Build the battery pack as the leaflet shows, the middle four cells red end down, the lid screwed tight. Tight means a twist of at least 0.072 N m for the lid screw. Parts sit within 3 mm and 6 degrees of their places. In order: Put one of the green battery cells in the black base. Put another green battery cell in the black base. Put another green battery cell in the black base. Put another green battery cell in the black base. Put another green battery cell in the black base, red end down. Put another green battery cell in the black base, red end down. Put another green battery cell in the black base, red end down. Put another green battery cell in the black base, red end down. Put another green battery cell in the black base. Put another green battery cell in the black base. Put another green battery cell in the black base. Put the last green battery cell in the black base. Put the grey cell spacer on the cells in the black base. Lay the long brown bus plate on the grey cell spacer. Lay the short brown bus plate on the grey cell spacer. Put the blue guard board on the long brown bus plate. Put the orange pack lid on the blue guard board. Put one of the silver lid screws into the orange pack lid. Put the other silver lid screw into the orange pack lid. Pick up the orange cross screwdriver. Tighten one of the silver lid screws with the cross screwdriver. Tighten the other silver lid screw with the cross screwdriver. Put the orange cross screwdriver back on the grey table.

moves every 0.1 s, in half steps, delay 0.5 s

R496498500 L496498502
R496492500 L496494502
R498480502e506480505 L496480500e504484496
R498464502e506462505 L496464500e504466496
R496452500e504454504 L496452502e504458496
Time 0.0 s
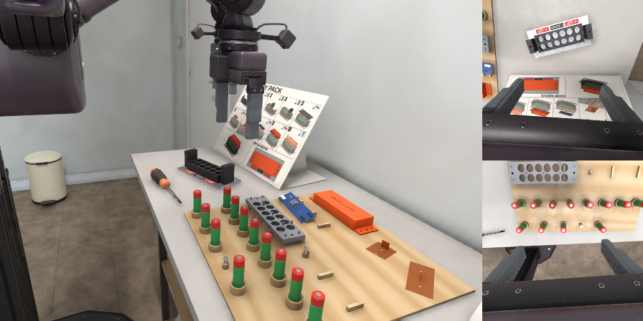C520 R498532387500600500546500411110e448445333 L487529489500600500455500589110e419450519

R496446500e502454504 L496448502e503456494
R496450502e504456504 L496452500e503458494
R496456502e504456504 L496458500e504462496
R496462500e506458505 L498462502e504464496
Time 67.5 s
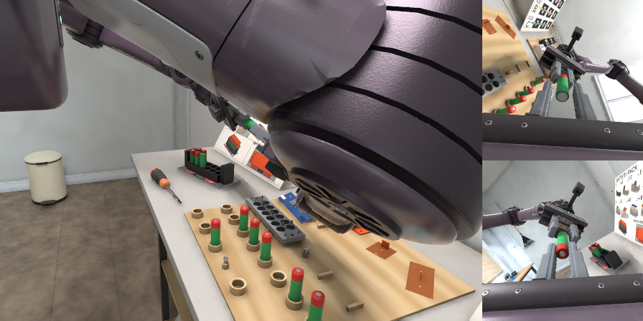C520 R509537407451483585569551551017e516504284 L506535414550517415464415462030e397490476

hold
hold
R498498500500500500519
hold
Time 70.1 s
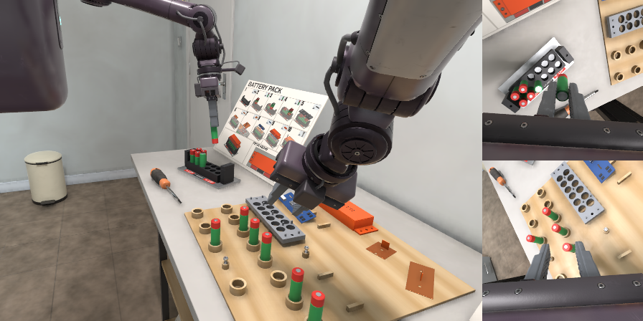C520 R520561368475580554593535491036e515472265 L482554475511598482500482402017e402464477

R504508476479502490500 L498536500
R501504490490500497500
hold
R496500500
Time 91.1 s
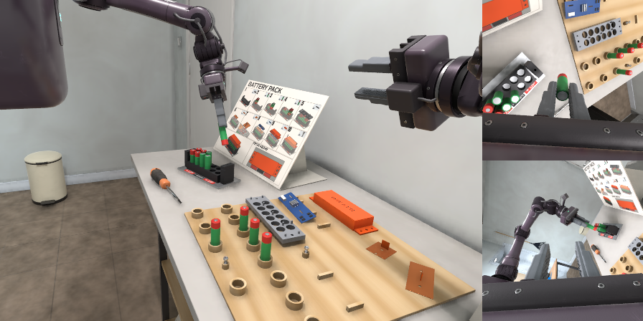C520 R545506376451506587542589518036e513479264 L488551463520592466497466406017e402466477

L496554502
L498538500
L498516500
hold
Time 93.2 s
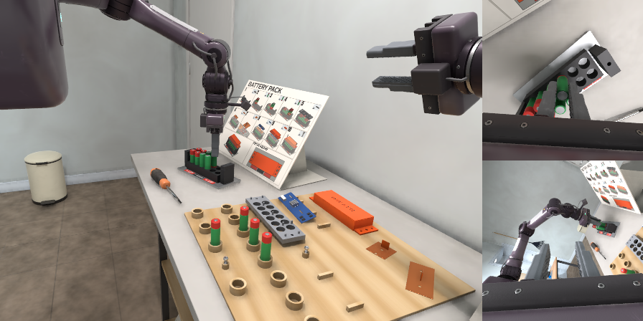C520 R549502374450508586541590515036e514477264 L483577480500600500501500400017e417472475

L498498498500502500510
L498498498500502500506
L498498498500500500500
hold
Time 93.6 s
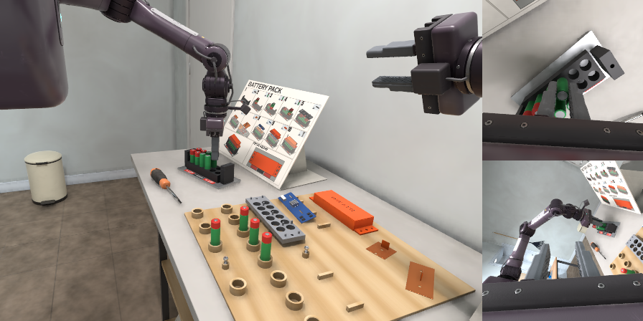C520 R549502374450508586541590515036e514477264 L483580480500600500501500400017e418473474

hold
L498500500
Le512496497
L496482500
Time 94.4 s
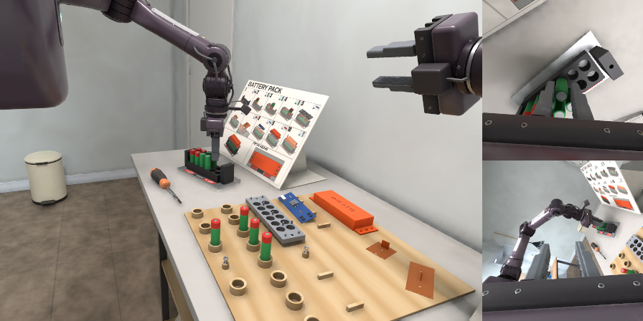C520 R549502373450508586541590515036e514477264 L483580480500600500500500400023e418473474

L532494383
L533500379
L535500379e568504469
Re501496506 L533500379
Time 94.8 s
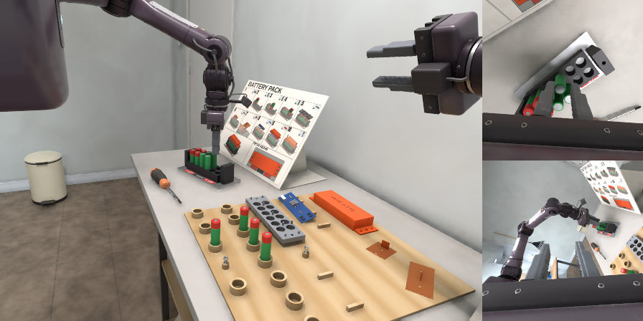C520 R549502374450509586541590515036e514477264 L483573477500600500500500400023e417469474

L533498379
L531498379
L530500381
L532500383
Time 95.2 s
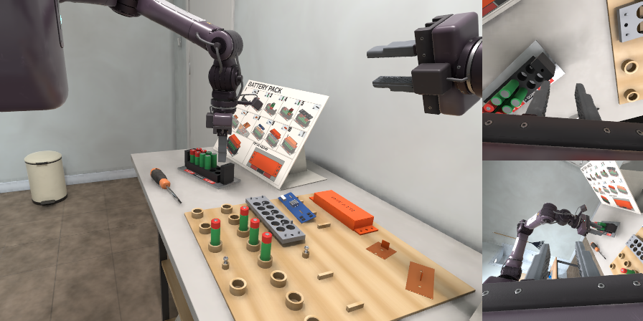C520 R549502373450508586541590515036e514477264 L490571453500600500500500400036e426470471

L532500389
L524498408
L515498435e539502452
L507498467500500498500e521490470
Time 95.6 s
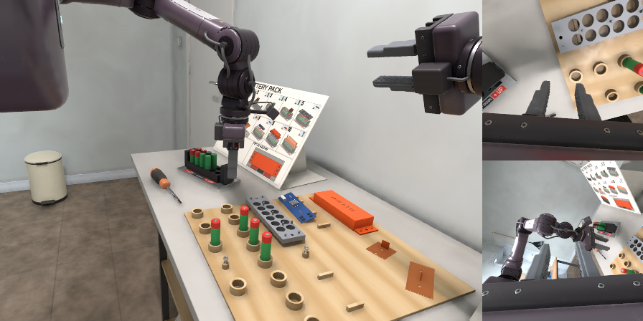C520 R549502373450508586541590515036e514476264 L498571425499600500500500400036e441471462

L501498490
hold
hold
hold
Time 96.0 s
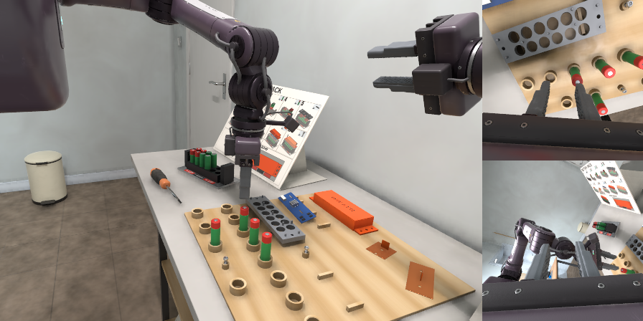C520 R549502373450508586541590515036e514476264 L504571401499600500500500400036e455474448

hold
L496516500
L496532502
L498538504
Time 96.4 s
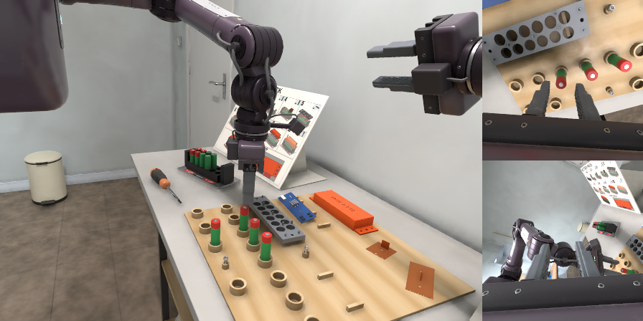C520 R549502373450508586541590515036e514476264 L506571397500600500500500400036e457473445

L498534504
L496520502
hold
hold
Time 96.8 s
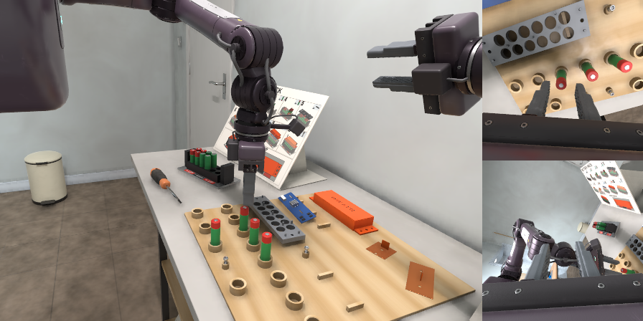C520 R549502373450508586541590515036e514476264 L506573397500600500500500400036e457474444

L498498500500500500464
hold
hold
hold
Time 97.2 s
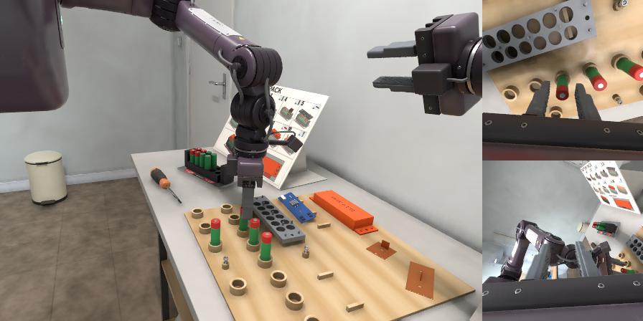C520 R549502373450508586541590515036e514476264 L506580397500600500500500400036e458478443

hold
hold
hold
hold
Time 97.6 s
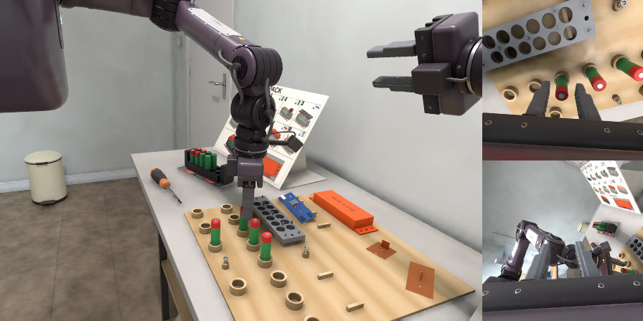C520 R549502373450508586541590515036e514476264 L506580397500600500500500400035e458478443

hold
hold
L496500504
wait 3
L496476502
L496446502
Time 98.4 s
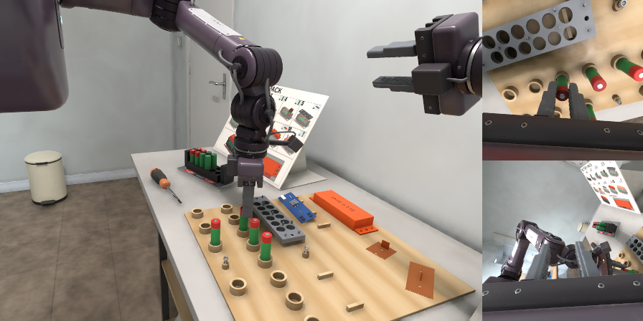C520 R549502373450508586541590515036e514476264 L506580397500600500500500400017e458478443

L496414502e497444510
L493396509e491426509
L481412546e468442535
L467442587e446468559
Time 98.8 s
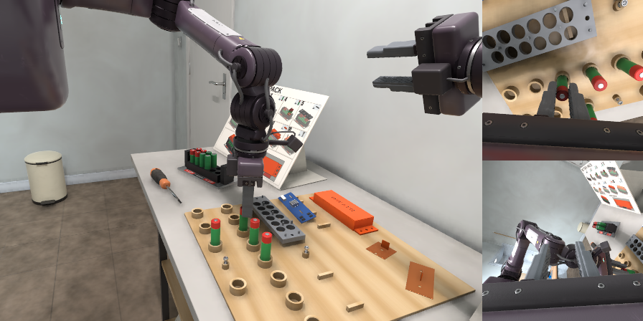C520 R549502373450508586541590515036e514476264 L506580397500600500500500400017e458478444

L460472611
L459492620
L457500620
L457498620
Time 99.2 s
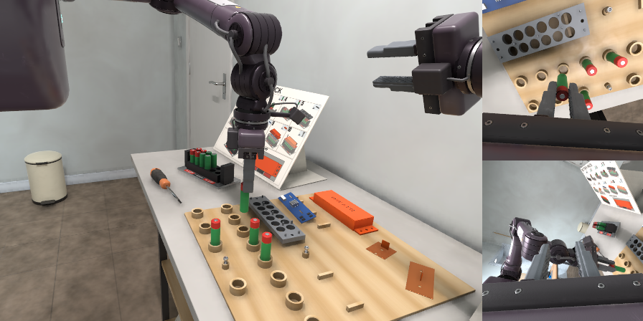C520 R549502373450508586541590515036e514476264 L505563398500600500500500400017e456466446

L458498618
L457498620e430494533
L457500620e439492524
L460502616
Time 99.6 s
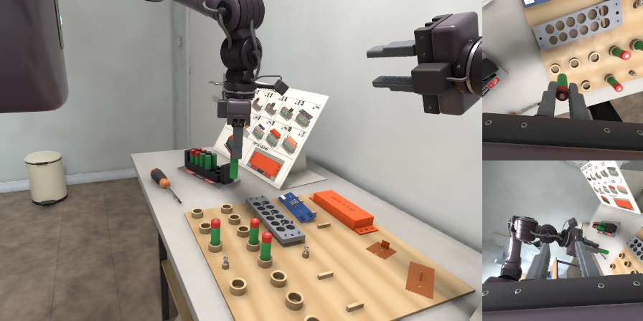C520 R549502374450509586541590515036e514476264 L498556421500600500500500400017e441461461

L466512599
L472528576
L484546543
L494556516
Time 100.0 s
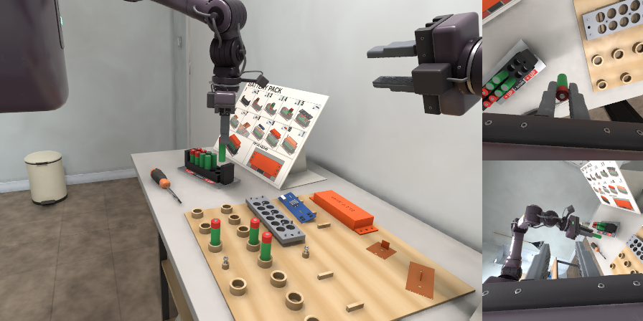C520 R549502373450508586541590515036e514476263 L490556447500600500500500400017e424461471

L498554504
L498544500
L496524498
L496506498
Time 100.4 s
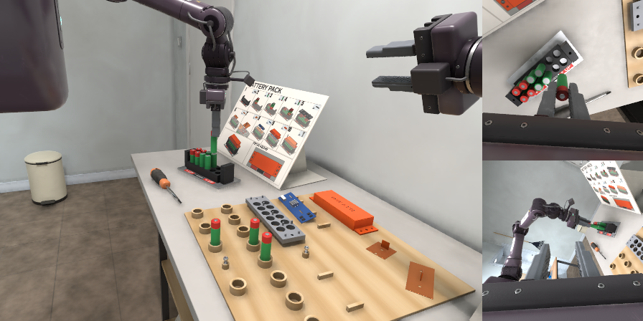C520 R549502374450509586541590515036e514477264 L483559469500600500500500400017e414462475

hold
hold
hold
hold
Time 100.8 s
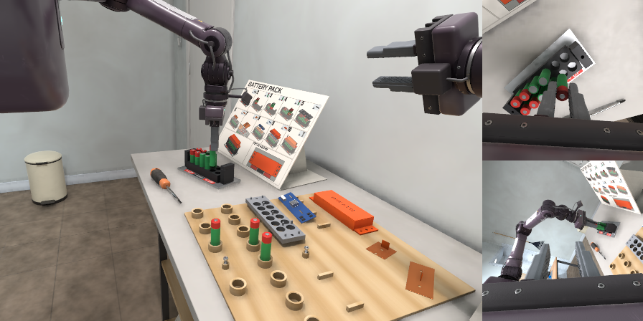C520 R549502373450508586541590515036e514477264 L483571472500600500500500400017e416467475

hold
L498500498
hold
L498498500
hold
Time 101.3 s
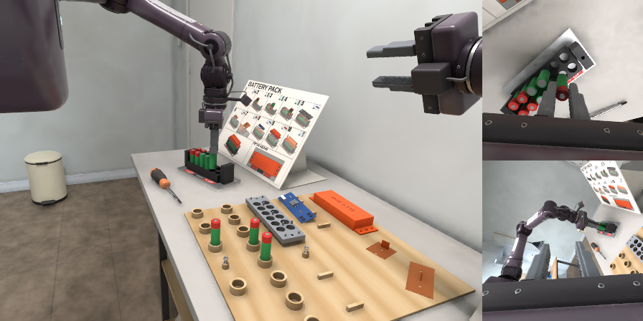C520 R549502373450508586541590515036e514477264 L483572472500600500500500400017e416467475

hold
L498500500
L498506500
L498510500
L498510500
L498508500
L498508500
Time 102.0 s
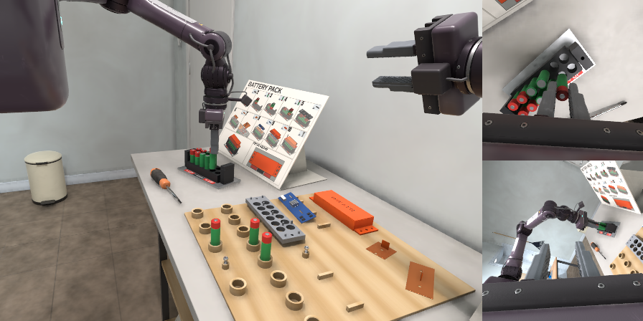C520 R549502373450508586541590515036e514477264 L483572471500600500500500400017e417467475

L498510500
L498510500
L498510500
L498510500
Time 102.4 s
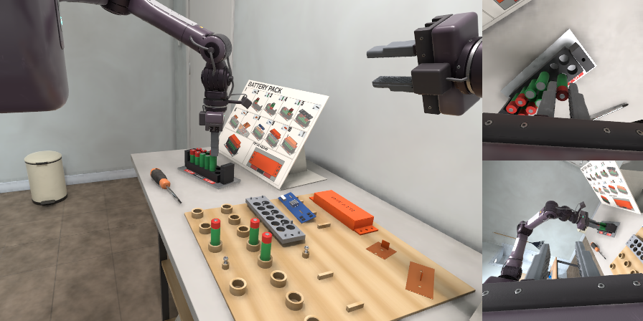C520 R549502373450508586541590515036e514477264 L483574471500600500500500400017e417468474

L498510500
L498508500
L496508500
L496508500
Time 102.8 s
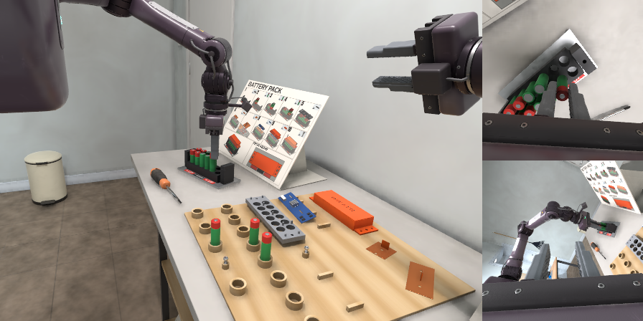C520 R549502373450508586541590515036e514477264 L483576471500600500500500400017e418470474

L498504500
hold
hold
L498502500500500498510
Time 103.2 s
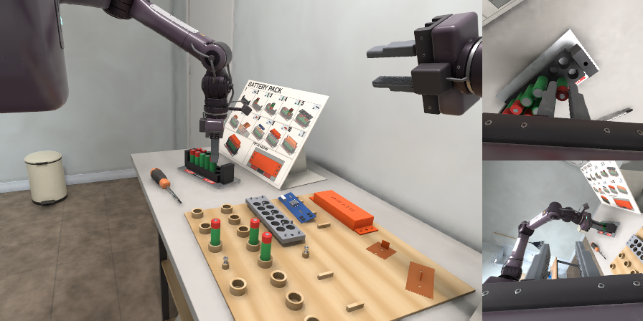C520 R549502373450508586541590515036e514477264 L483578471500600500500500400017e419471474

L498502500500500498506
hold
L498502500500500500500
hold
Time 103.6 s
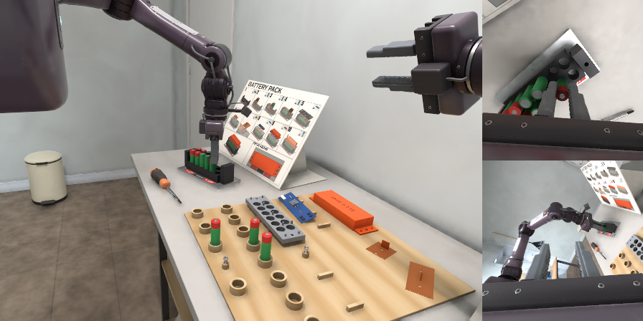C520 R549502373450508586541590515036e514477264 L483579471500600500500500400017e419471474

L498498500
L498496500
L498478500
L498456496500500500513
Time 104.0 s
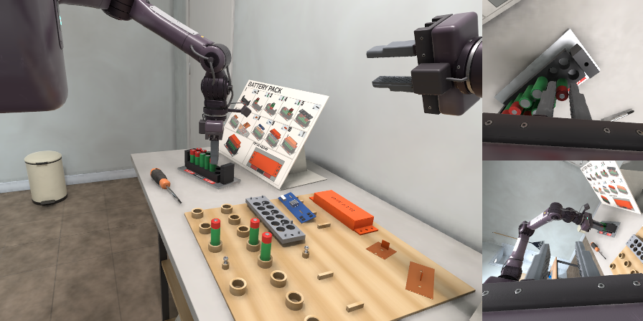C520 R549502373450508586541590515036e514477264 L483580471500600500500500400023e419471474

L502454460e504474498
L507470414
L510486386
L511496374
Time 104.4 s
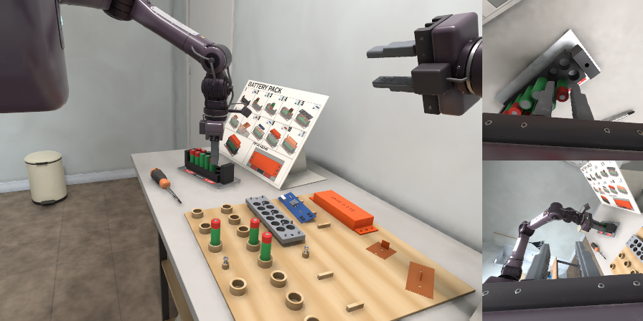C520 R549502373450508586541590515036e514477264 L483579472500600500500500400023e419471474

L513498371
L513500371
L511500372e570510463
L509500372e575506455
